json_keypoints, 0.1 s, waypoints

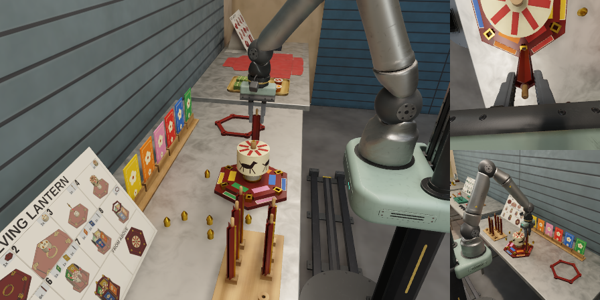R 432 -96 1018, 1 1 -100, 100 4 1, 26. Base. Camera 322 930 1514, 18 -84 -52, -98 -21 0
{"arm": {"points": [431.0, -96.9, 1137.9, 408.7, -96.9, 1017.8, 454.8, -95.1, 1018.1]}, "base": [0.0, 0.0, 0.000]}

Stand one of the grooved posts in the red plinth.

{"arm": {"points": [429.0, -95.8, 1134.9, 420.0, -95.3, 1014.8, 440.0, -94.6, 1015.0]}}
